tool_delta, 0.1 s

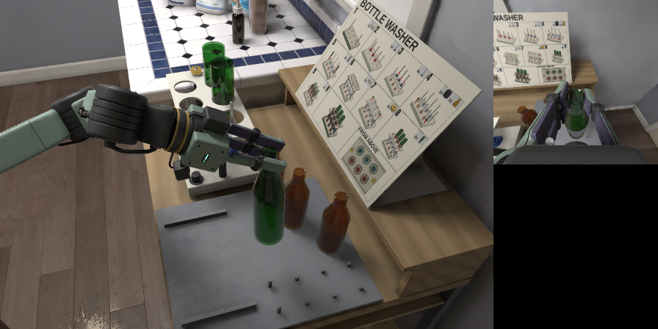R 42 449 472, 87 46 16, 18 0 -98, 26. Base. Camera 1582, 0 70 71, 100 -1 0

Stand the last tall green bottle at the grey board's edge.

R459514464499496500490 B500500500
